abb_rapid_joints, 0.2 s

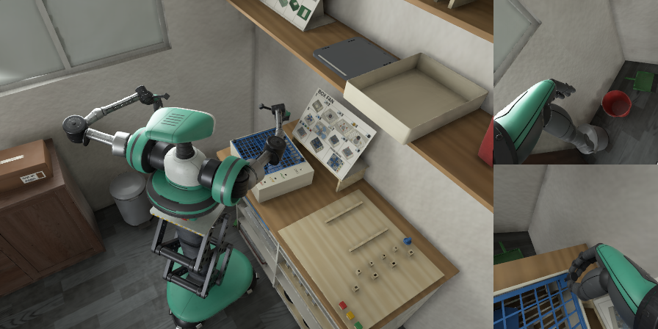R joints 83 15 -79 39 63 -51 25, 732 -141 925, 0 1 -100, 100 7 0, 12, tips 15 33 124, 23 61 125, 6 60 125, -10 43 56, -22 42 51. L joints 65 114 -48 136 77 -69 57, 365 405 1096, 0 0 -100, -91 -42 0, 96, tips 15 12 123, 21 -106 124, 4 -106 125, -13 -107 122, -28 -104 102. Torso joints 288. Base. Camera -723 -632 2271, 60 29 -74, 43 -90 -1
T_ROB_R: MoveAbsJ [82.5,14.8,-79.5,38.7,62.8,-50.9,25.0], vmax, fine, tool0;
T_ROB_R: g_MoveTo 12.2;
T_ROB_R: Set_thumb [15.1,33.1,123.8];
T_ROB_R: Set_index [23.2,60.5,124.6];
T_ROB_R: Set_middle [6.0,60.1,125.3];
T_ROB_R: Set_ring [-10.1,43.0,55.6];
T_ROB_R: Set_little [-22.1,41.6,50.8];
T_ROB_L: MoveAbsJ [65.0,113.6,-48.2,136.1,77.4,-69.5,57.5], vmax, fine, tool0;
T_ROB_L: g_MoveTo 96.0;
T_ROB_L: Set_thumb [15.1,12.0,123.1];
T_ROB_L: Set_index [21.1,-105.7,124.2];
T_ROB_L: Set_middle [4.0,-106.2,125.3];
T_ROB_L: Set_ring [-12.5,-106.9,121.5];
T_ROB_L: Set_little [-28.1,-104.4,102.2];
Set_torso [287.6];
Set_base [0.0,0.0,0.0];

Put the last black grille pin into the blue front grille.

T_ROB_R: MoveAbsJ [82.2,14.6,-79.5,38.2,62.7,-50.5,24.9], vmax, fine, tool0;
T_ROB_R: g_MoveTo 0.1;
T_ROB_R: Set_thumb [15.3,41.6,121.2];
T_ROB_R: Set_index [22.5,56.4,123.2];
T_ROB_R: Set_middle [5.8,55.3,123.4];
T_ROB_R: Set_ring [-10.0,42.6,55.8];
T_ROB_R: Set_little [-21.3,40.7,51.6];
